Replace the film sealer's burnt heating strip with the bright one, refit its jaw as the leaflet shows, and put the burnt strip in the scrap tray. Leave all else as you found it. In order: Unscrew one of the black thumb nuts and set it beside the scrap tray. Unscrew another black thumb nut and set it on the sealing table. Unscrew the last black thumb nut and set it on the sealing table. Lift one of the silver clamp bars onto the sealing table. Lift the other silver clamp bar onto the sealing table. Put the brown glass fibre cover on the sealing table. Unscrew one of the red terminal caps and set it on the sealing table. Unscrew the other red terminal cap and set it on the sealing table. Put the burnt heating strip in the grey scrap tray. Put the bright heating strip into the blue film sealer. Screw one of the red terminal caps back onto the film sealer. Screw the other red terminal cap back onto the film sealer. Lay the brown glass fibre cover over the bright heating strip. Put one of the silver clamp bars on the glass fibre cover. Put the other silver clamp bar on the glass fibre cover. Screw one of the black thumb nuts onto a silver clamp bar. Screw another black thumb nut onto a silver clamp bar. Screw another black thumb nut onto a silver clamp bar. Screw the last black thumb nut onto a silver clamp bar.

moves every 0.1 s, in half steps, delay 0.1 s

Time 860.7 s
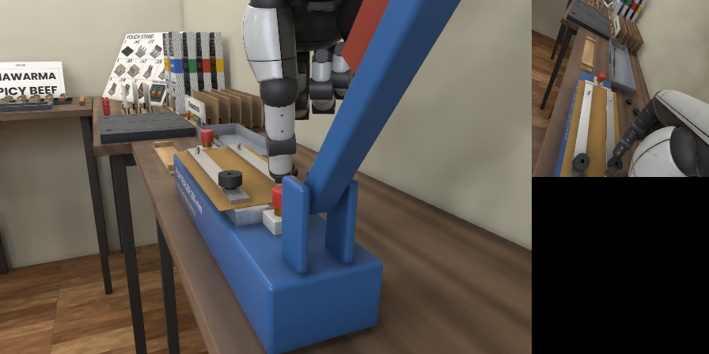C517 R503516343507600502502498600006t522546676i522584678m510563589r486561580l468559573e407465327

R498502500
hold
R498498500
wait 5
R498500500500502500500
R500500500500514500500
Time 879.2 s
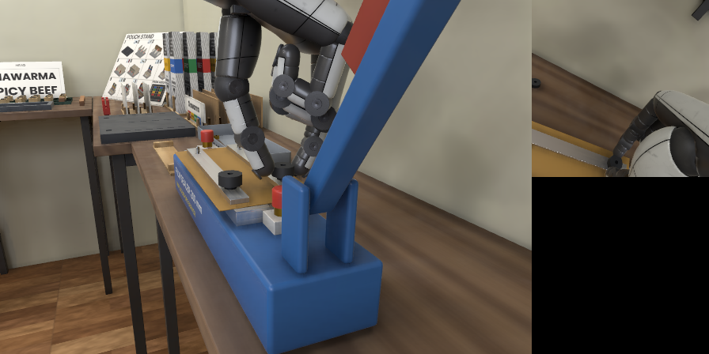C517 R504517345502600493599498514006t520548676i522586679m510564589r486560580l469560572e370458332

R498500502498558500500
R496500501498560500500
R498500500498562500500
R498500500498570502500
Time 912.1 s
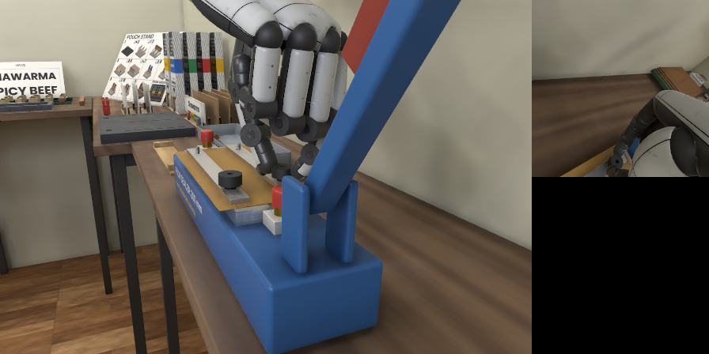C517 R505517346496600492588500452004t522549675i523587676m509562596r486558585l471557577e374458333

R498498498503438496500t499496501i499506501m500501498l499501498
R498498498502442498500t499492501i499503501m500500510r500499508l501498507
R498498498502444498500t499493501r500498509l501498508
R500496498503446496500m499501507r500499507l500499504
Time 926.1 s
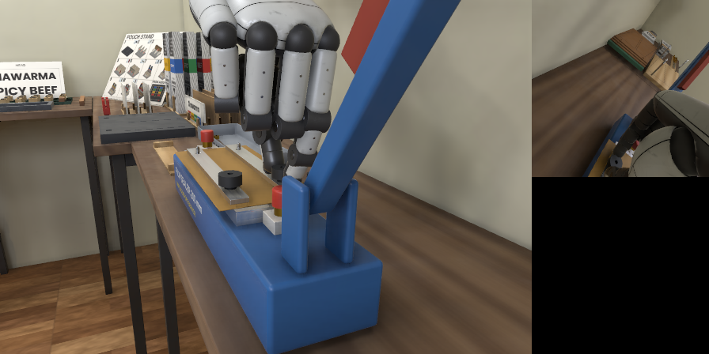C517 R506517346495600495548498412005t521548677i522586678m509564589r486561580l469559572e387459338

Rt500501500i500499500
Rt500499500i500501500
Rt500498500i500501500
Rt500498500i500502500
Rt500497500i499502500
Rt500493500i499507500m500498504r500498503l501498503
Ri499505500m500499506r500497505l500498505
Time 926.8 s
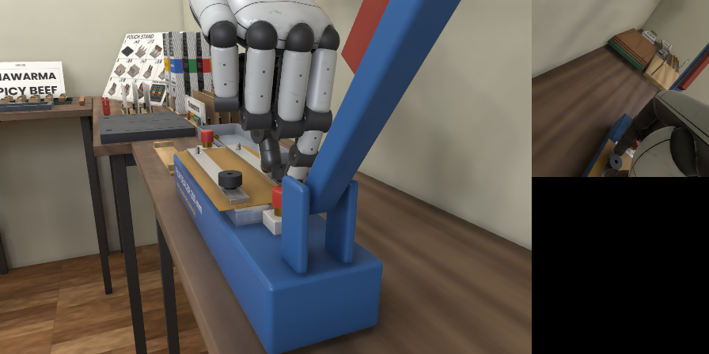C517 R506517346494600495549498413011t521544677i522589679m509564589r486561580l469559572e387459338

Rm500497508r500495506l501496506
Rm499500509r500498508l501499507
Ri500500499m499500507
Rt501500500m499502505r500501505l500501504
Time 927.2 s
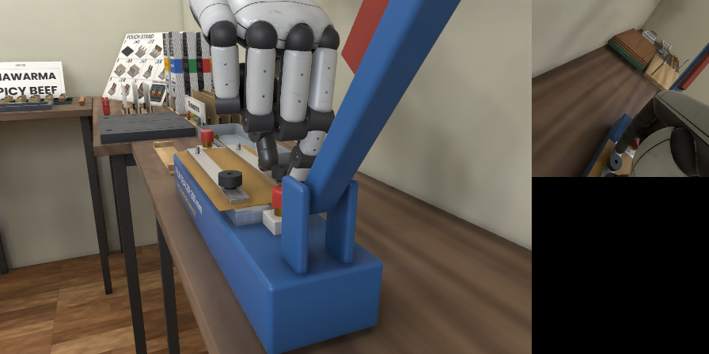C517 R506517346494600495549498413017t521539677i521594679m509561600r486557589l470555581e387459338

Rm500500503r500500503
Rm500500503r500500503l500500502
R500498500500492500500i500499500m500500503
R500498500500472500500
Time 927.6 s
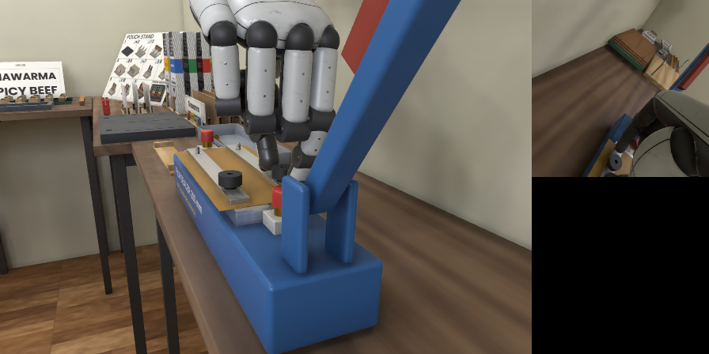C517 R506517346494600495549498413018t521539677i521595678m509561604r486557593l470556584e387459338

R498498498500450500500
R496500497500424500500
R496500499500414498500l500499500
R496498499503422496500
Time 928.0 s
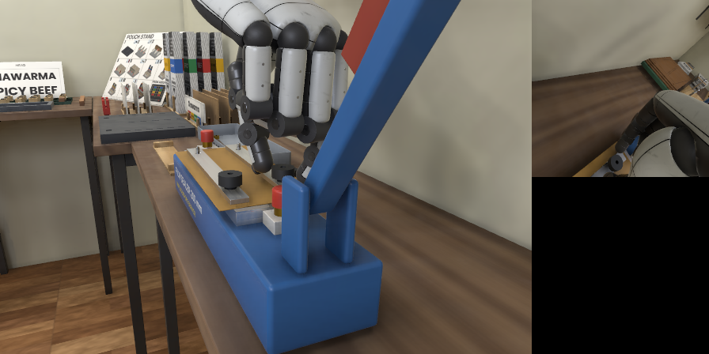C517 R506517346495600493576499436017t522539677i522595678m509561605r486557594l470556584e379458334

R498496500503432496500
R498496500503438496500
R498498498503442496500
R499498496502444498500
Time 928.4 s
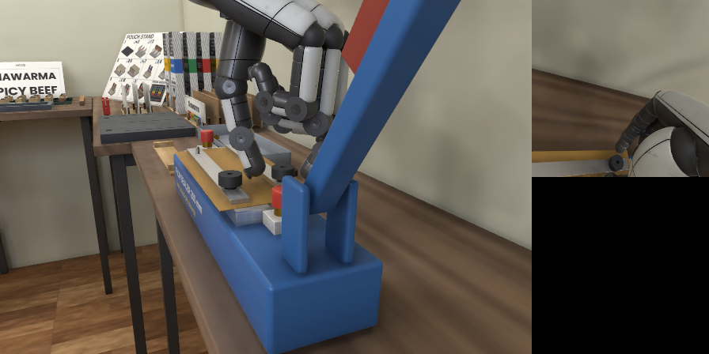C517 R504517346500600491599499490017t522539677i522595678m509561605r486557594l469555584e370458332

R500496498502446498500
R500496498502444498500
R500498498502444498500
R500500498502444498500
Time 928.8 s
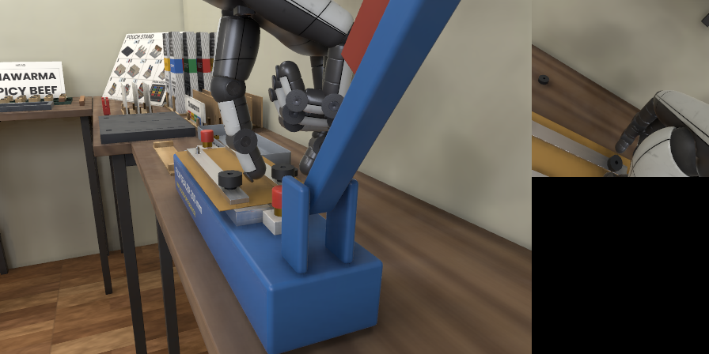C517 R503517345504600492595499531017t522539677i522595678m509561605r486557594l469555584e372458332

R500498500504444501500
R500498500504438501500
R500500500502432500500
R500500500502430502500
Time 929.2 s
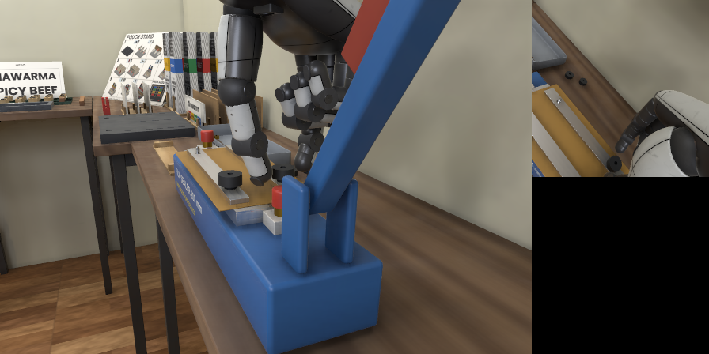C517 R503517344507600495572498570017t522539677i522595678m509561605r486557594l469555584e380458331

R500500500502424502500
R498500498502420502500
R498500498501428504500
R500500500501442504500
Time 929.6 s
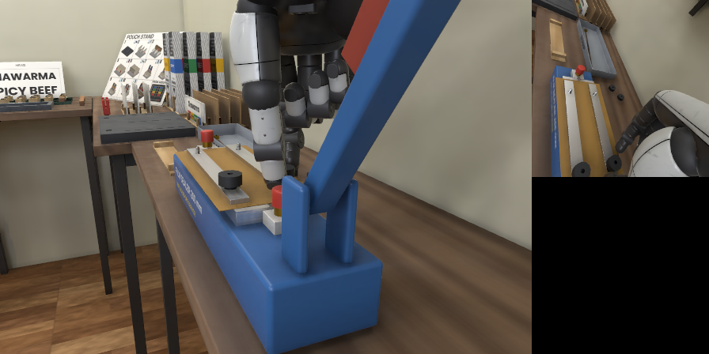C517 R503517343510600499523498597017t522539677i522595678m509561605r486557594l469555584e397461328

R500498502501466504500
R500498502501486504500
hold
R498500500
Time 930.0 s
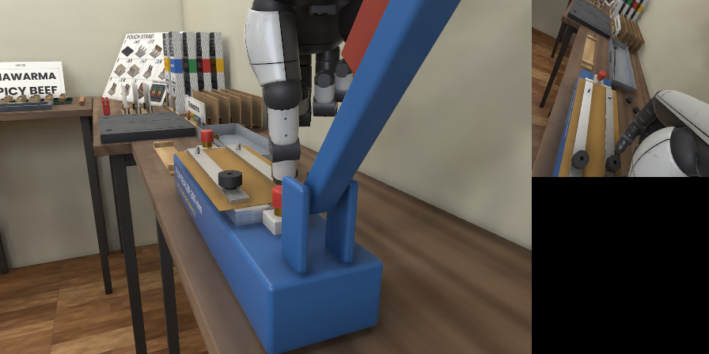C517 R504517343508600502501498600017t522539677i522595678m509561605r486557594l469555584e407465327

Rt500502500
Rt500505500i500496500
hold
Rt500505500i500495500
Rt499504500i500495500
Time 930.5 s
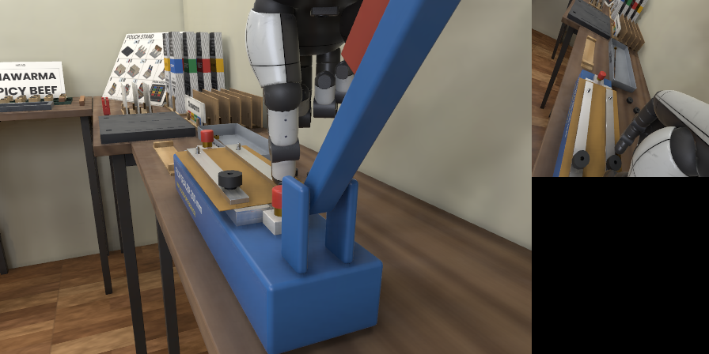C517 R504517343507600502502498600012t522543677i522592678m509561605r486557594l469555584e408466327

Rt499504500i500495500
Rt499499500i500495500
Ri500495500
Rt500505499i500497499m500500499r500500499
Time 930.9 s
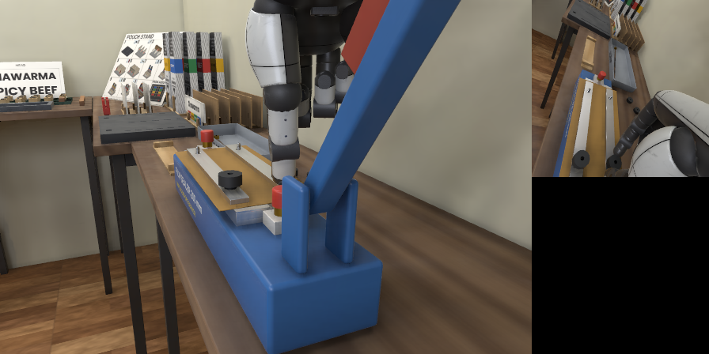C517 R504517343507600502502498600008t521545677i522587679m509561606r486557594l469555584e408466327

Rt501510498i501495498m500500496r500500496l501501497
R498498500500502500500t501509498i501496498m500499495l501501496
R498498500500516500500m500500495r500500496l501501496
R498498502500536500500t500507498m500500495r500500496l501501496
R498498502500558498500t500507498i500494498m500500496r500500496
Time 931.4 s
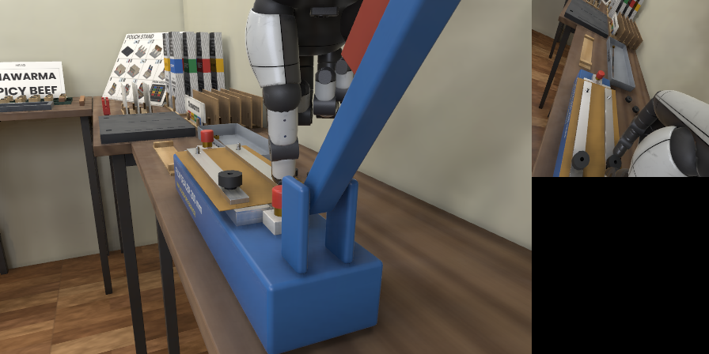C517 R504517343507600501507498600006t522547677i522586678m509561601r486557590l470556580e407465327

R498498502500574498500t502508498m500500496r500501496l500501497
R498496502500580498500t503510497i501493498m500500496r500501496l500501497
R498498502499576496500t503511497i501492498m500500496r500501496l500501497
R498498502499574496500m500500496r500501496l500501497
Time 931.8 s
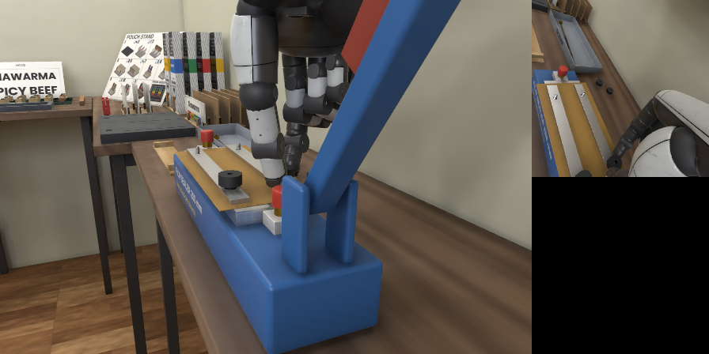C517 R504517344505600498554499584005t520547677i522585677m509562595r486558585l470558576e391460329

R498496502499568496500m500501496
R498498502499562496500r499502498l500501498
R498498502499558496500m500502498
R498498502498558498500
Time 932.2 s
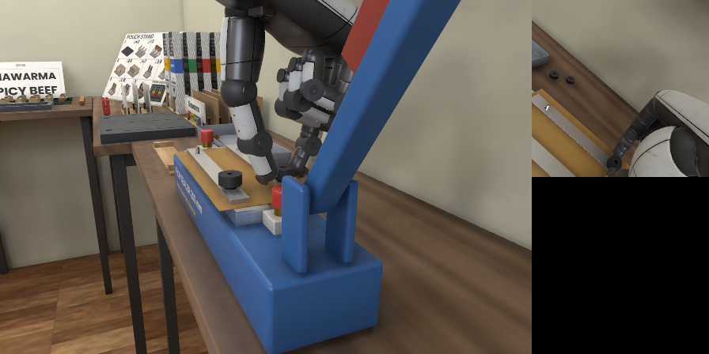C517 R504517345504600495588499547005t520547676i522585678m509563590r486559581l469559573e376458332

R498498502498556498500r500502499
R498498502498554500500
R498500502498556500500
R500500502496556499500
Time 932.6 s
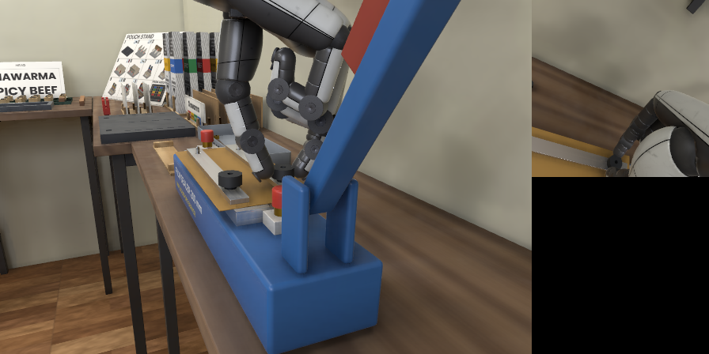C517 R504517345501600494600499506006t520548676i522586678m509564589r486561580l469559572e370458332

R500498502496558499500
R500498502498562500500
R500498502498568500500t504509498
R500498502498582502500
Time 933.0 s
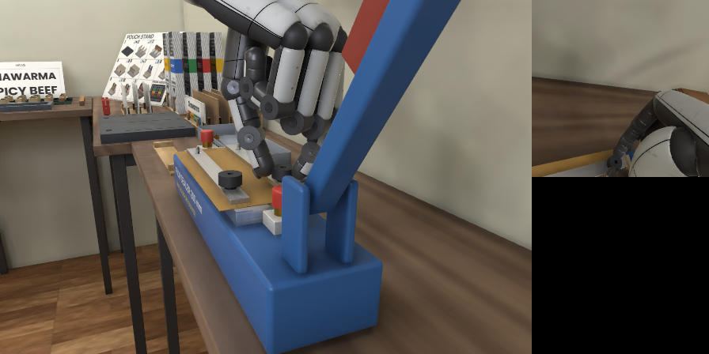C517 R505517346499600494593498463006t520548676i522586678m509564589r486561580l469559572e371458332

R502498502498586502500
R502500502498570502500
R502500500498550502500
R502500500497524504500
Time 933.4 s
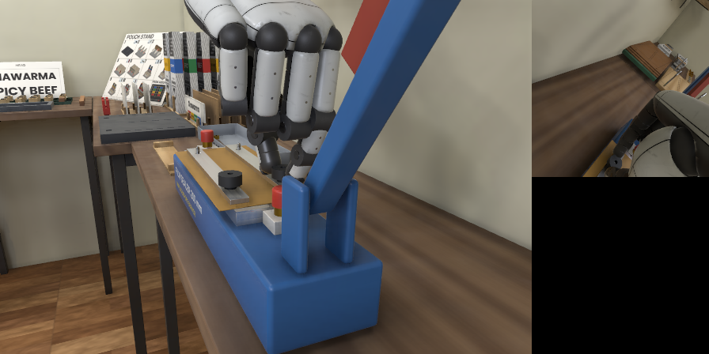C517 R506517346496600495561498421006t521548676i522586678m509564589r486561580l469559572e383458336

hold
R500498500
hold
hold
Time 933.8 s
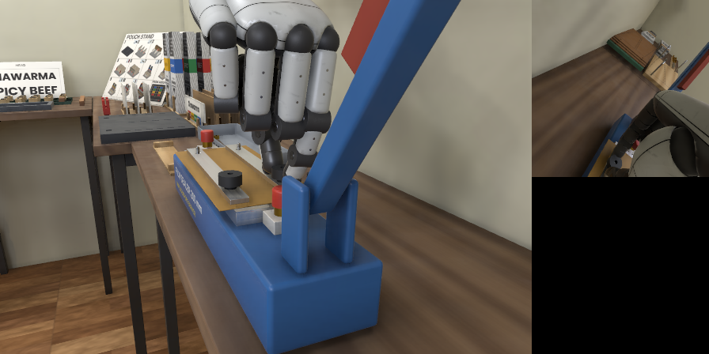C517 R506517346494600495548498412006t521548676i522585678m509564589r486561580l469559572e387459338

Rt503506499i501495499
Rt500501500i500499500
Rt500499500i500501500
R500500500t500499500i499501500
Rt501498500i500502500
Rt501498500i500503500
Rt501493500i500507500m500498504r500498503l501498503
Ri499508500m500499505r500496505l500498505
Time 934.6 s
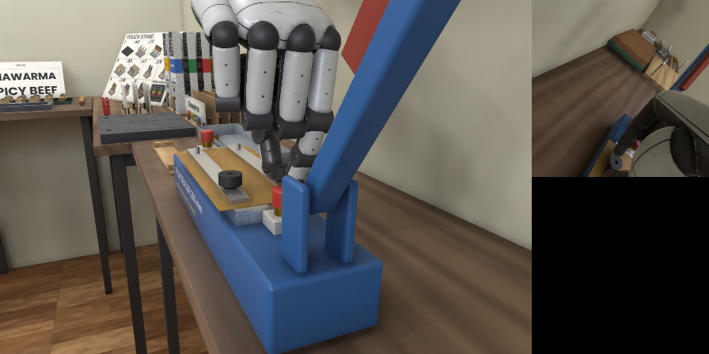C517 R506517346494600494548498413011t521544677i522589678m509564590r486561580l469559572e388459338

Ri499507500m500498510r500496506l501496506
Ri499505500m500500507r500499508l501498507
Rm499501506r500500506l500500505
Ri500497500m499500503r500501505l500501504
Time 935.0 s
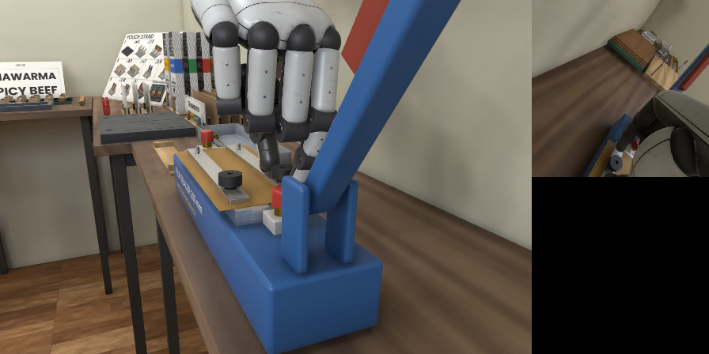C517 R506517346494600494548498413020t521539677i521598678m509562599r486557589l470555581e388459338

R498498500500492500500m500500503r500500503l500500503
R498498500500474500500i500496500m500500503r500500503
R498498498500450500500m500500503
R498498498502424498500i500498500m500500503
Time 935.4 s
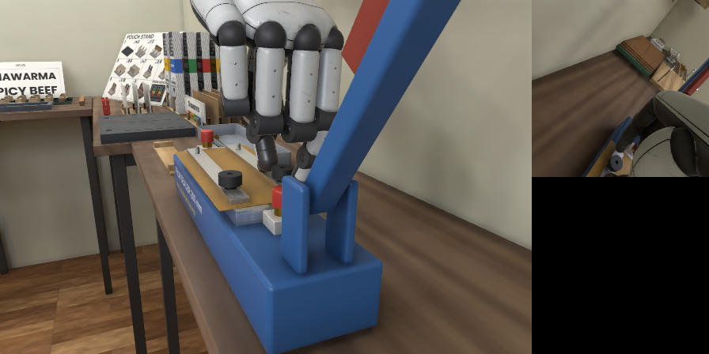C517 R506517346494600494560498420019t521539677i521595678m509562603r486557593l469555584e385459337

R498498498502412498500
R496498497503422496500
R496498499503432496500
R498496500503436496500
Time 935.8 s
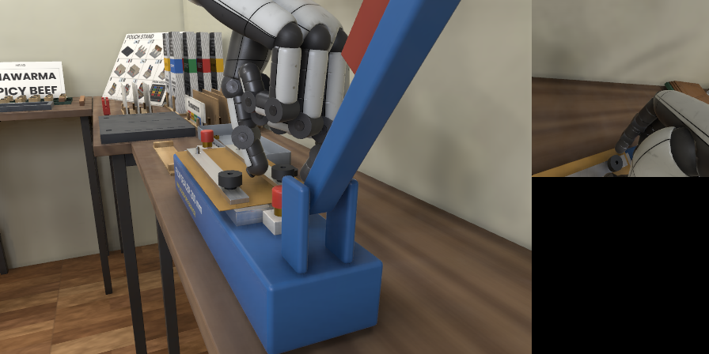C517 R505518346498600492594500467018t521539677i522594678m509562605r486557594l469556584e373458333

R498496498501440496500
R498498498502444498500
R498498498502448498500
R500496498502446498500
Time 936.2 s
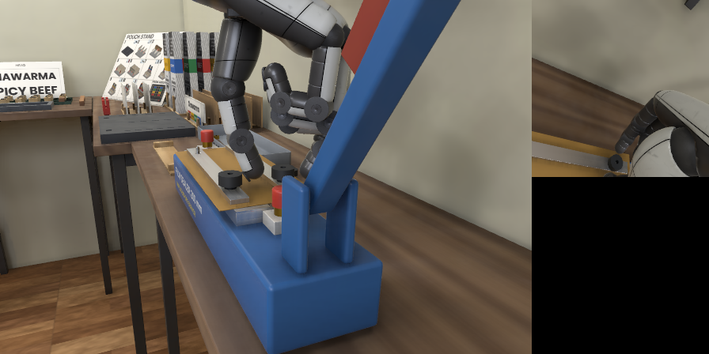C517 R504517346501600492599499511018t521539677i522594678m509562605r486557594l469556584e370458332

R500496498502444498500
R500498498502442498500
R500500498504442501500
R500500498504438501500
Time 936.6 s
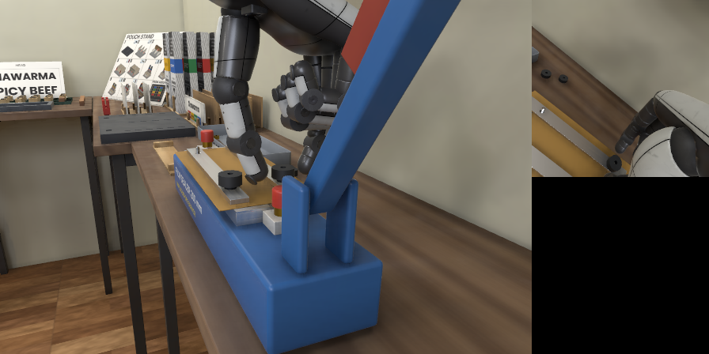C517 R503517345506600493586498550018t521539677i522594678m509562605r486557594l469556584e375458332

R500500500502432500500
R498498500502428502500
R500500500502422502500
R500500498502418502500
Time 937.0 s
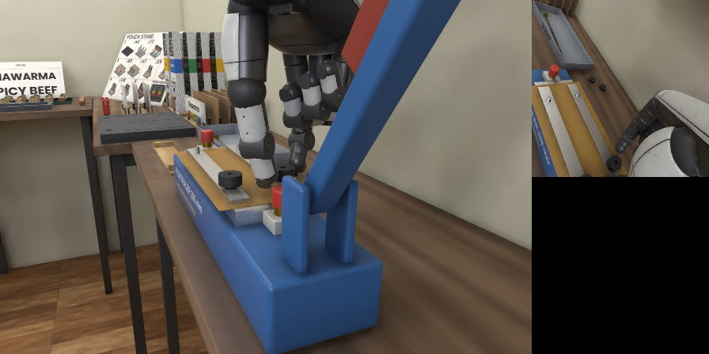C517 R503517343509600497550498587018t521539677i522594678m509562605r486557594l469556584e388459330

R500500500501428504500
R500500500501444504500
R500500500501468504500
hold
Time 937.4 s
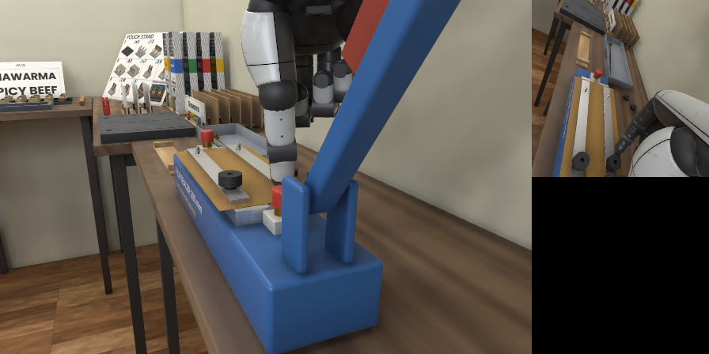C517 R504517342509600501507498600018t521539677i522594678m509562605r486557594l469556584e405464327

hold
hold
Rt500505500i500494500
hold
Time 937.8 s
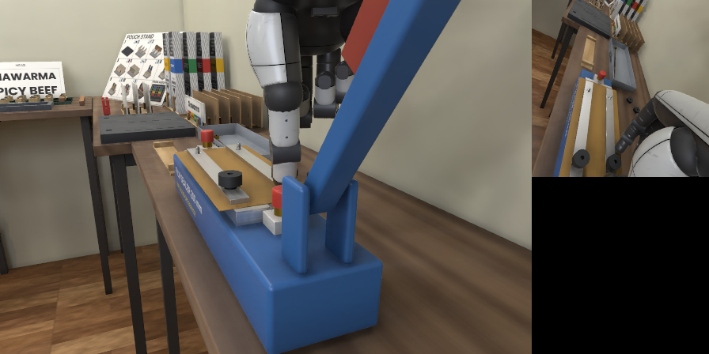C517 R504517342508600502502498600018t521539677i522594678m509562605r486557594l469556584e408466326

Rt500505500i501493500
Rt500505500i501492499
Rt500505500i501491499
Rt499500500i501491499
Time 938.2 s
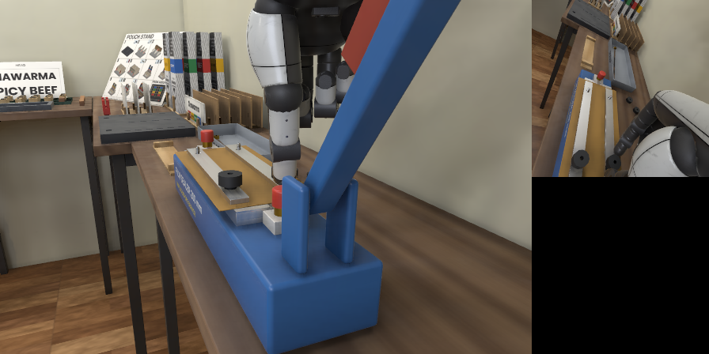C517 R504517342508600502502498600009t522545677i521589679m509562606r486557594l469556584e408466326

Ri501490499
Ri502489499
Ri502488498
Rt500502499i501490498
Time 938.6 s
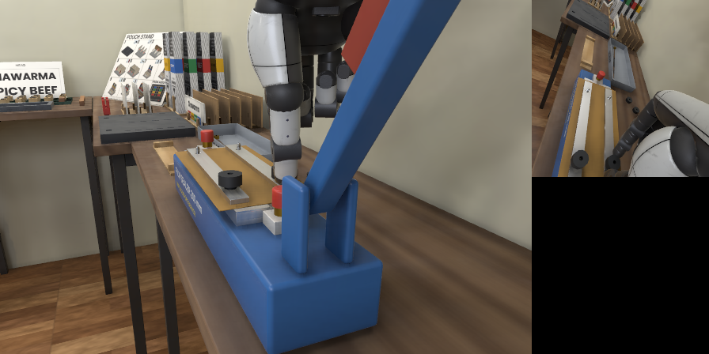C517 R504517343508600502502498600009t521544677i522586680m509562606r486557594l469556584e408466327

Rt501508498i502487496m500500499r500500499l501500499
Rt501514496i503481494m500499495r500500496l501501496
Rt501518495i504477492
Ri504477492m500500495r500500496l501501496
R494498499500502502500m500500495r500500496l501501497
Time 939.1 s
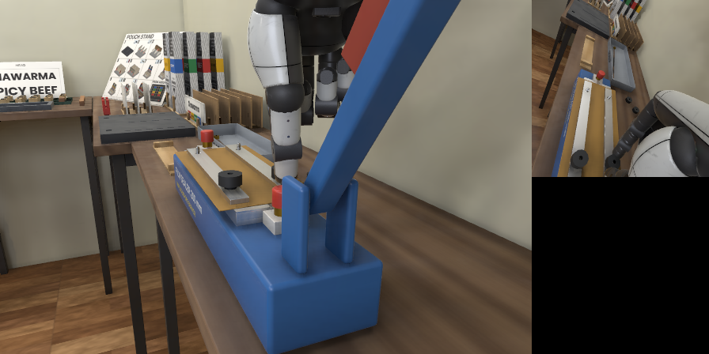C517 R504517343508600502502498600005t521547676i522584680m509561601r486557590l470556581e408466326

R494498499498510502500r500500496l500501497
R494498499498522500500m500500496r500501496l500500497
R494498499500532500500t502516495m500500496r500501496l500501497
R494498497500538500500
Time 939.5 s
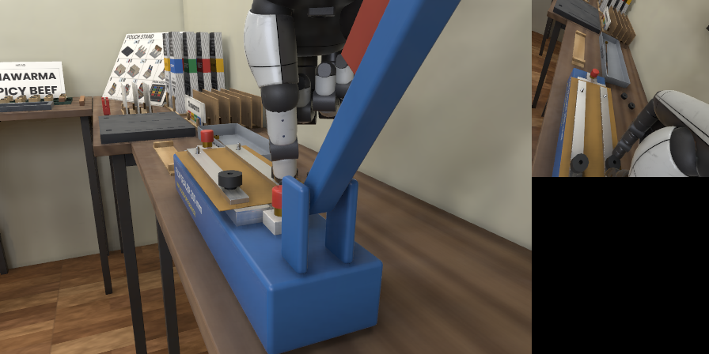C517 R504517343507600501514498599005t519546676i522583680m509562596r486558585l470557576e405465327

R496496499500540500500t505517496m500500496r499501496l500501497
R496496499498542498500
R496496499498542498500m500501497r499501497l500501498
R494498499498540498500
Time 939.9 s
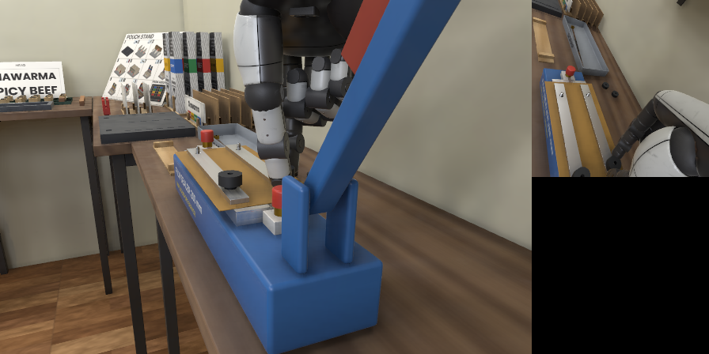C517 R504517344507600498543499590005t518546677i522583680m509562591r486559581l469559573e396461328

R494498499500540498500t507517495i503479493m500502498r500502499
R494498499500542498500
R496498499498542498500
R496498499498542498500
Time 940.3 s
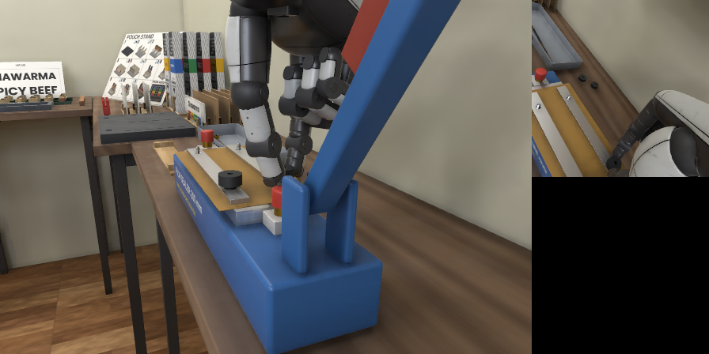C517 R504517344506600497568498573006t518547676i522583680m509564589r486560580l469560572e386459330

R496498499498542498500
R496498499500540498500
R496498499498542498500t508517495
R496498499498542498500
